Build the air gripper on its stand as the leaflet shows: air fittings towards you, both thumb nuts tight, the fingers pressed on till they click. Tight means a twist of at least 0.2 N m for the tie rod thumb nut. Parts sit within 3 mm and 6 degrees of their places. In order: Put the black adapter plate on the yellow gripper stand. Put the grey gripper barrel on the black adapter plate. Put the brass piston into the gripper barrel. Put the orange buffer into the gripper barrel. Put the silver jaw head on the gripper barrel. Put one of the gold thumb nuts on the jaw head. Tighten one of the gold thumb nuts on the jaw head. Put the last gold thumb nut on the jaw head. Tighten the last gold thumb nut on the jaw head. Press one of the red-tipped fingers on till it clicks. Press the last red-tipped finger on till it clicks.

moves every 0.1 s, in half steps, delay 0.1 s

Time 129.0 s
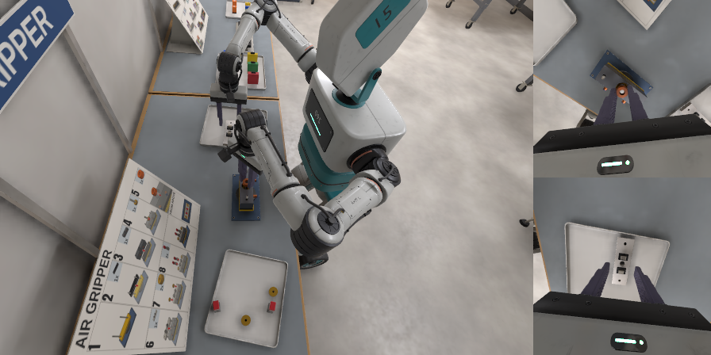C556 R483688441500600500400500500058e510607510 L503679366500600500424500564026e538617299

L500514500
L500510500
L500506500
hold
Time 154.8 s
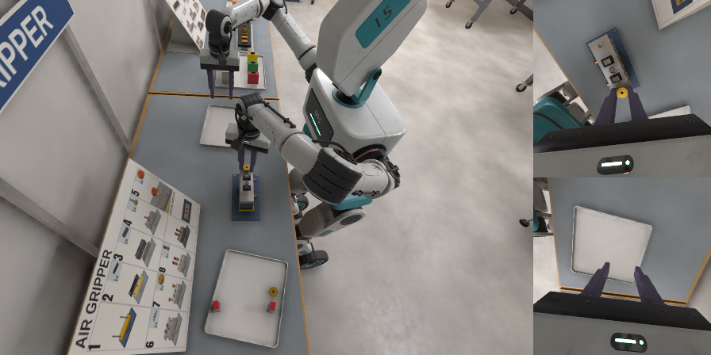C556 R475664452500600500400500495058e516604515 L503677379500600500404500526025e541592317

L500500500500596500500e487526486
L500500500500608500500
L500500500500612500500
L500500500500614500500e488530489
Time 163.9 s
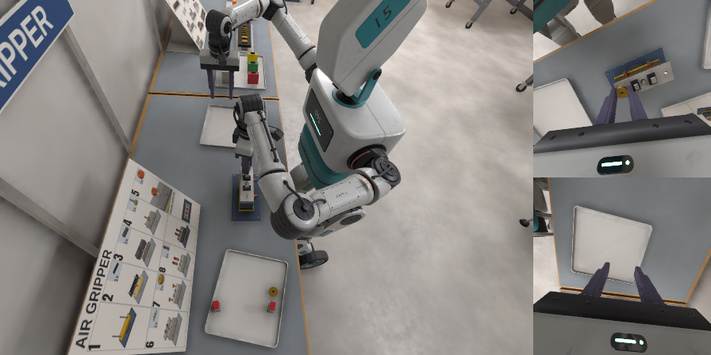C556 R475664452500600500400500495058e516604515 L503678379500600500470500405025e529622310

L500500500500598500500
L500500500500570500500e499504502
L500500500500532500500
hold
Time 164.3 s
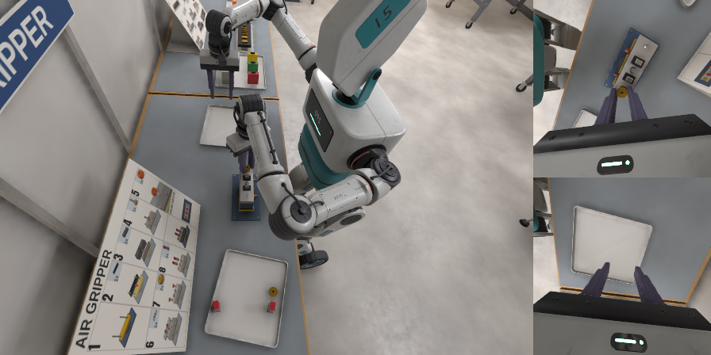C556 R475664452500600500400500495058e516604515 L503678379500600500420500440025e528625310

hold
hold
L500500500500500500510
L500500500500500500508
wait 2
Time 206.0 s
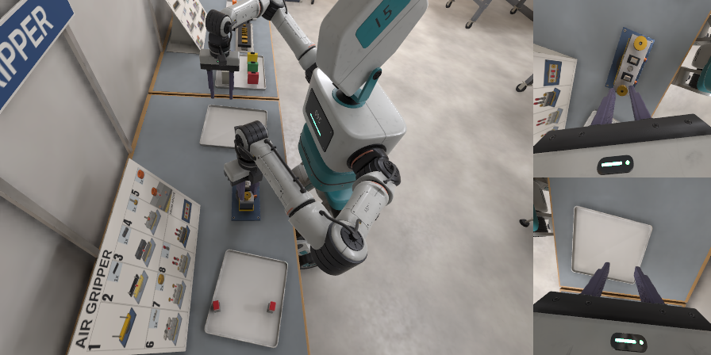C556 R475664452500600500400500495058e516604515 L504675352500600500579500561033e548615291

L500500500500386500500
L500500500500386500500e507478504
L500498500500386500500
L502498501500386500500
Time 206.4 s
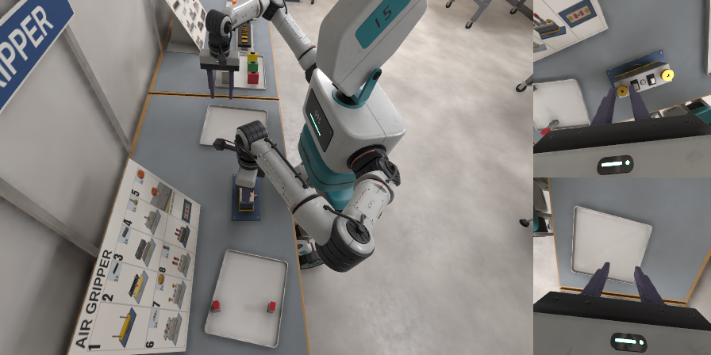C556 R475664452500600500400500495058e516604515 L504675352500600500505500600033e549611292

L500500500502386501500e507482504
L500502500502386501500
L500502500500386500500e508478506
L500504500500388500500
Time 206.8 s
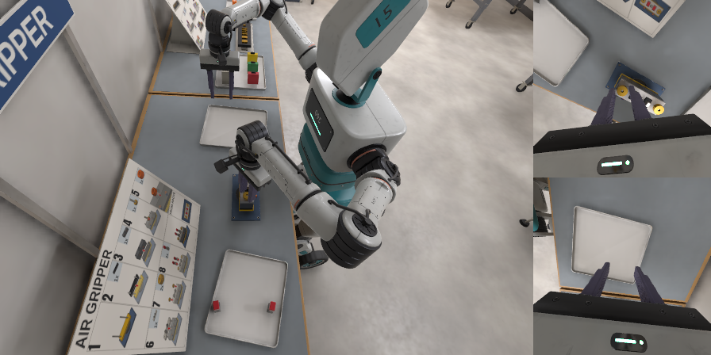C556 R475664452500600500400500495058e516604515 L504676352499600500427500569033e551607293

L500508500500398500500
L500512500500414500468e504486505
L500508500502448501500e504490505
hold
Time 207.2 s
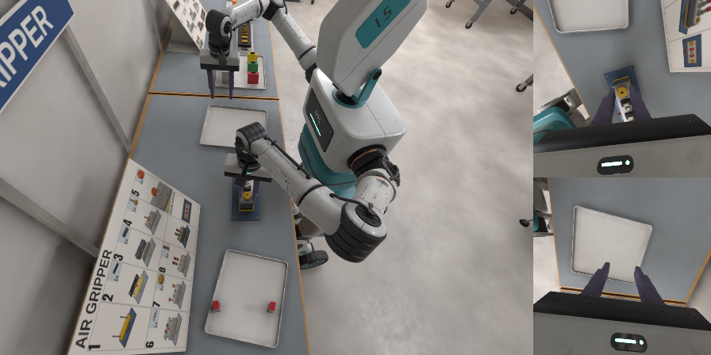C556 R475664452500600500400500495058e516604515 L504677352500600499400500505033e551603295

L500500500
hold
hold
L500500500500506500500
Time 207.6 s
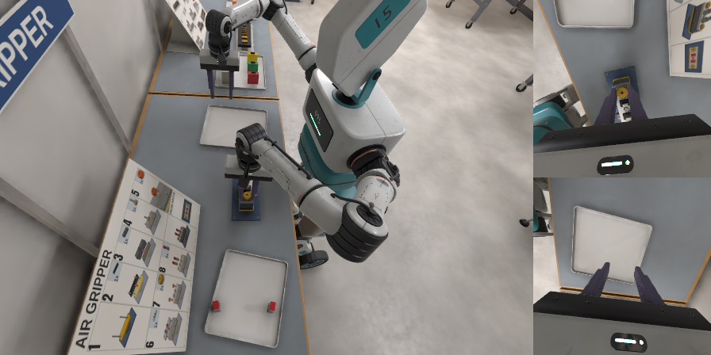C556 R475664452500600500400500495058e516604515 L504678352500600500400500502025e552603294

L500500500500534500500
L500500500500568500500
L500500500500590500500e494516494
L500500500500602500500
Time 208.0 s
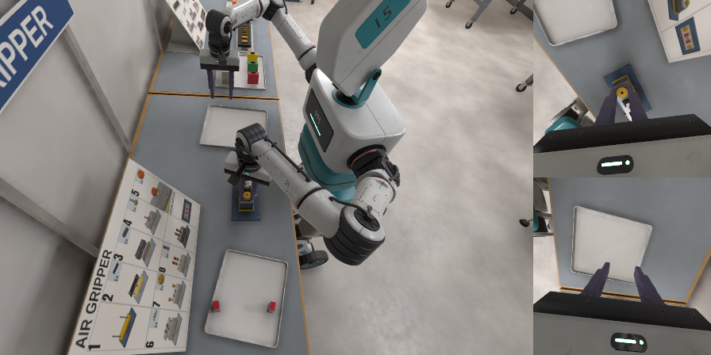C556 R475664452500600500400500495058e516604515 L504678352500600500407499537025e551605294

L500500500500608500500
L500500500500610500500e493516496
L500500500500610500500
L500500500500608500500
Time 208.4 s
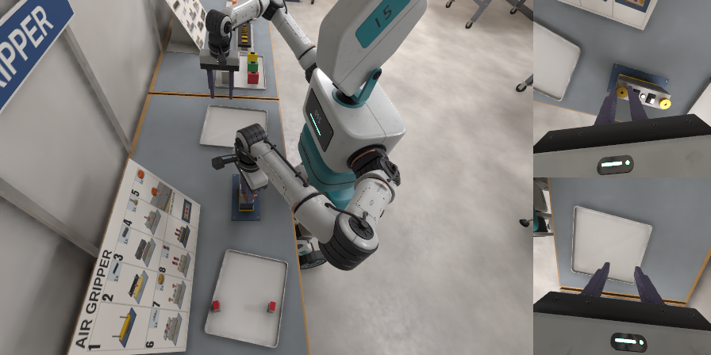C556 R475664452500600500400500495058e516604515 L504678352500600500463499593025e550609292

L500500500500608500500e495516497
L500500500500610500500
L500500500500610500500
L500500500500608500500e495516497
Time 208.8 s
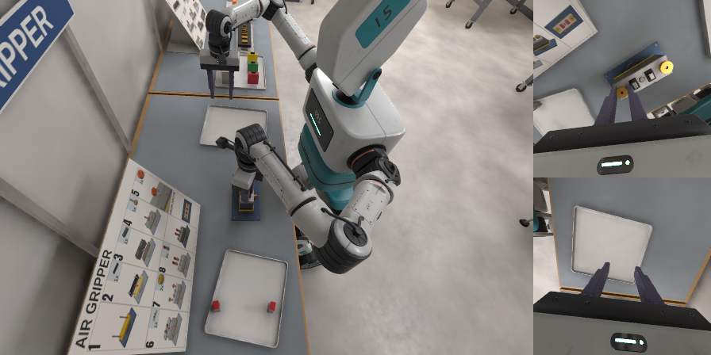C556 R475664452500600500400500495058e516604515 L504678352500600500543499590025e549613292

L500500500500608500500
L500500500500610500500
L501500498500610500500e496512498
L501500498500608500500
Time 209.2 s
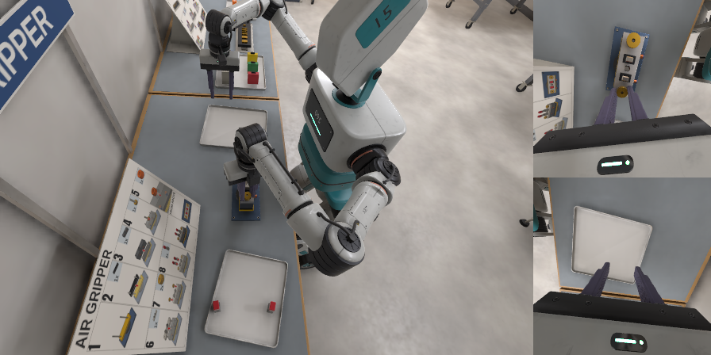C556 R475664452500600500400500495058e516604515 L504678352500600500596500529025e547617291

L501500498500608500500
L500500500500610500500e496512498
L500500500500610500500
L500502500500608500500
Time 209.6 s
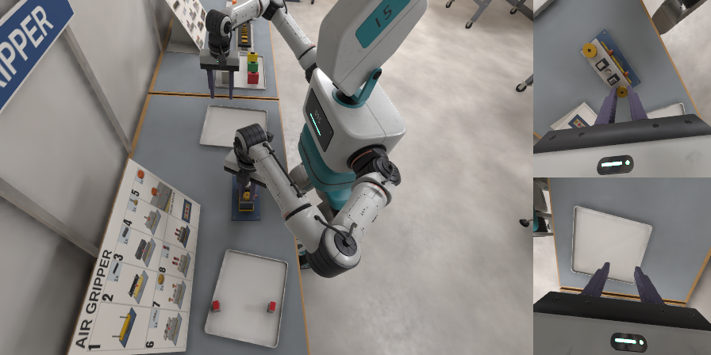C556 R475664452500600500400500495058e516604515 L504678352500600500586500450025e546620291

L502502501500598500500e498510499
L502502501500584500500
L502500501500552500500
hold
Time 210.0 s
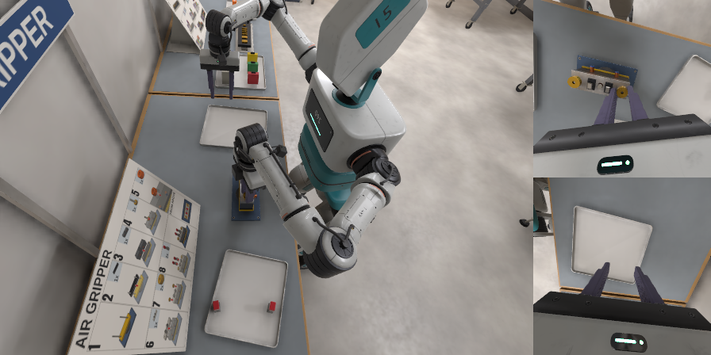C556 R475664452500600500400500495058e516604515 L504678352500600500537500407026e545622291

hold
hold
L498500499500526500500
L498500499500554500500
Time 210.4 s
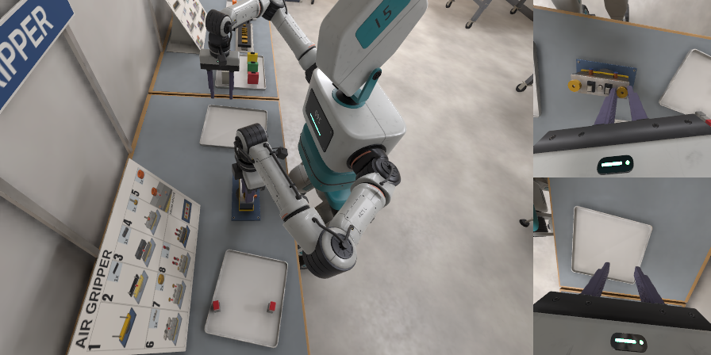C556 R475664452500600500400500495058e516604515 L504678352500600500532500405025e545622291

L500500500500570500500
L502500501500578500500e497506501
L503500499500576500500
L500500500500564500500
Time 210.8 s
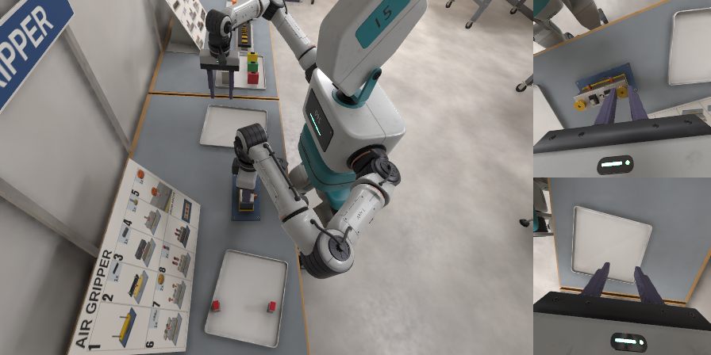C556 R475664452500600500400500495058e516604515 L504678352500600500480500402026e545624291

L498500499500538500500
hold
hold
L500500500500502500510
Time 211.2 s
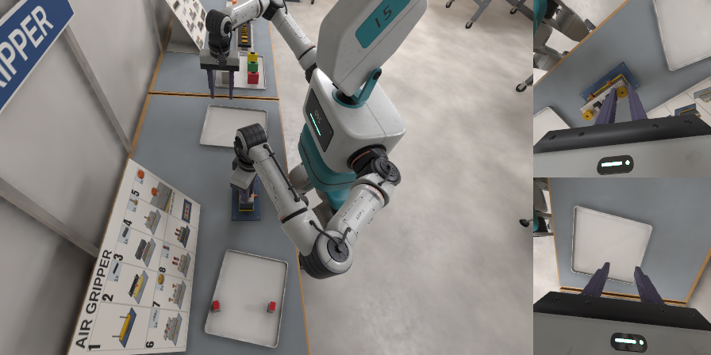C556 R475664452500600500400500495058e516604515 L504678352500600500458500409025e544626291

L500500500500502500508
hold
hold
hold
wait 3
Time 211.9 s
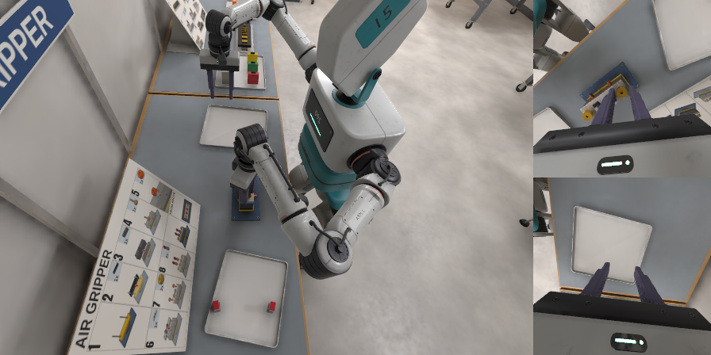C556 R475664452500600500400500495058e516604515 L504678352500600500458500409032e544626291

L503480495500484500500
L506460485500464500500
L511460458500436500500e534476479
L515474433500412500500e552482466
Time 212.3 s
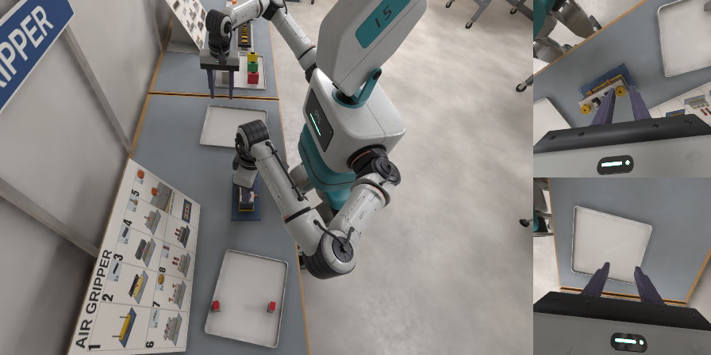C556 R475664453500600500400500495058e516604515 L505672350500600500476500403033e546624290

L519488422500404500500e562494460
L521496423500404500503e564502461
L521500423500402500500
L521502423499402497500
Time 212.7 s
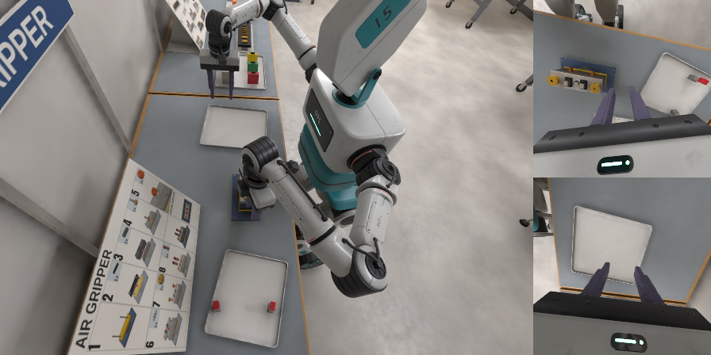C556 R475664452500600500400500495058e516604515 L509670333500600500546501411033e559622282

L520506420499402497500
L519506422498402499500
L521508423498404499500e560508480
L521510423500404500500
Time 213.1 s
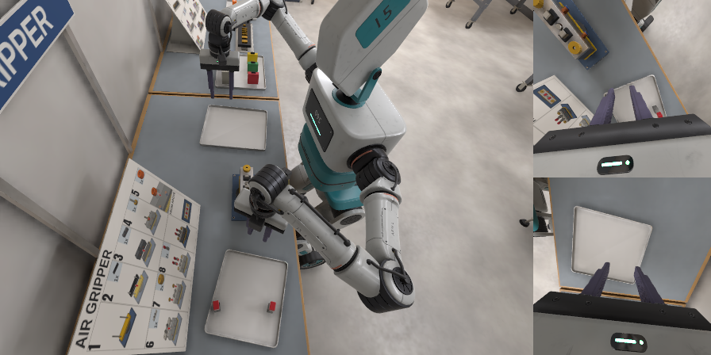C556 R475664452500600500400500495058e516604515 L514671316500600500594500467036e572625276

L519510422500402500500
L519512422498402499500
L518514424498402499500
L518514424498402499500
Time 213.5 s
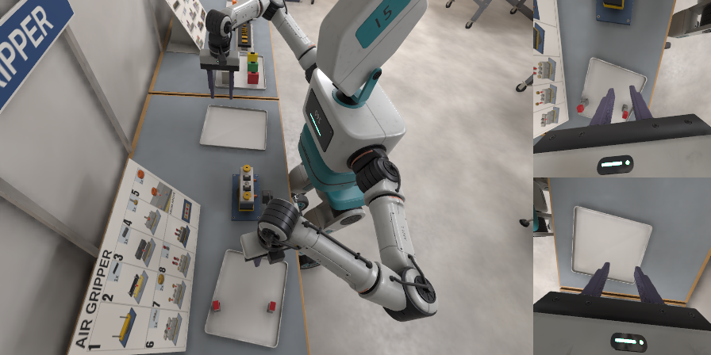C556 R475664452500600500400500495058e516604515 L518674299500600501592500540036e584628273

L521516423498404499500
L520516424498406499500
L517516434498416499500
L513516446500434500500
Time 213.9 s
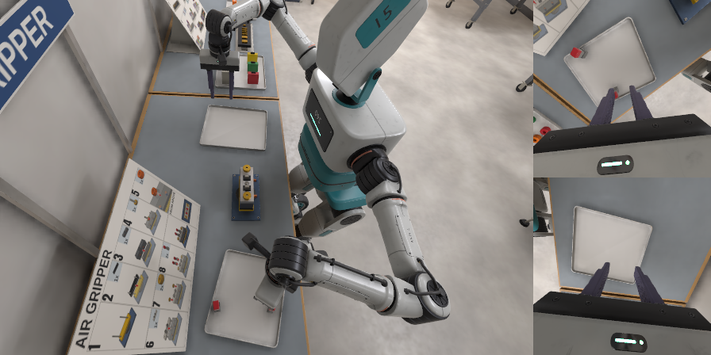C556 R475664452500600500400500495058e516604515 L523677282500600501542499591036e593632272

L510514460500462500500
L507510474
L504506488
hold
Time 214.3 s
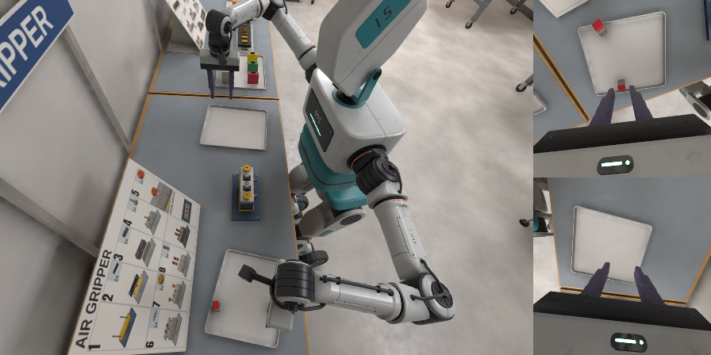C556 R475664452500600500400500495058e516604515 L525680274500600501520499598036e596634272

hold
hold
hold
L498516499
L498536499500502500500
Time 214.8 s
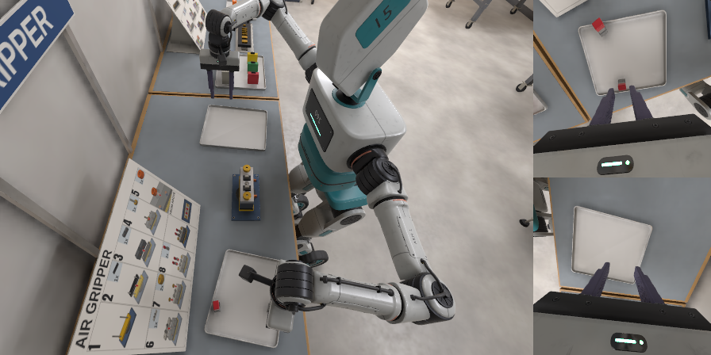C556 R475664452500600500400500495058e516604515 L525680274500600501520499598036e597634272

L500552500
L500558500
L500552500
L500542500
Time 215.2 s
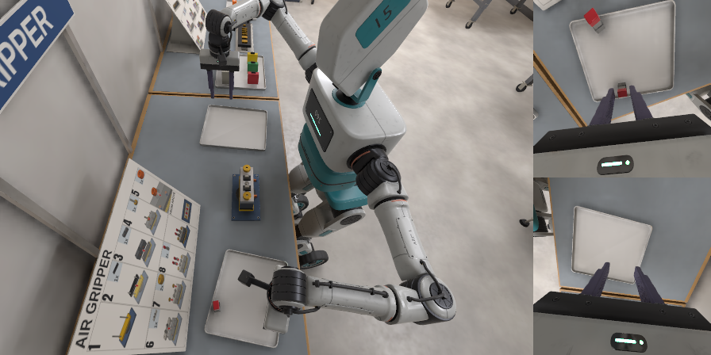C556 R475664452500600500400500495058e516604515 L525692274500600501521499598036e598636272

L500530500
L500518500499500502465
L500508500
L500504500
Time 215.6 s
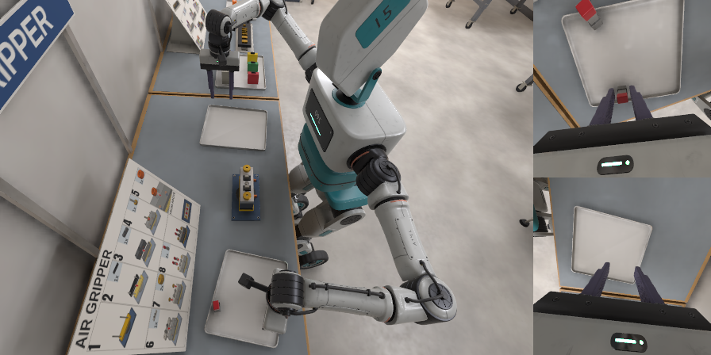C556 R475664452500600500400500495058e516604515 L525697274500600500521500598036e599637272

hold
hold
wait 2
L499476511500506500500
L495452527500514500500
